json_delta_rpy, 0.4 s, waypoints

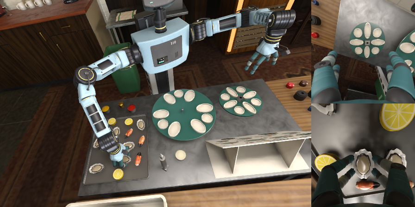R 479 -468 27, 0 0 -100, -84 55 0, 37, tips 19 -26 131, 19 27 131, -19 27 131, -19 -27 131. L 451 354 272, 0 0 -100, 0 -100 0, 112, tips 19 66 131, 19 -66 131, -19 -66 131, -19 66 131. Base. Camera 864 -310 824, -63 14 -77, 39 91 -15

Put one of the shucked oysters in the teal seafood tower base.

{"right": {"position": {"x": -1.7, "y": 0.8, "z": 24.9}, "grip": 0.20, "thumb": {"thumb_x": -0.1, "thumb_y": 10.1, "thumb_z": -2.6}, "index": {"index_x": 0.0, "index_y": -17.0, "index_z": -4.7}, "middle": {"middle_x": 0.0, "middle_y": -17.0, "middle_z": -4.6}, "ring": {"ring_x": 0.0, "ring_y": 16.1, "ring_z": -4.6}}, "left": {"position": {"x": 0.0, "y": 0.1, "z": 0.0}, "rotation": {"roll": 0.1, "pitch": 0.0, "yaw": 0.0}}}
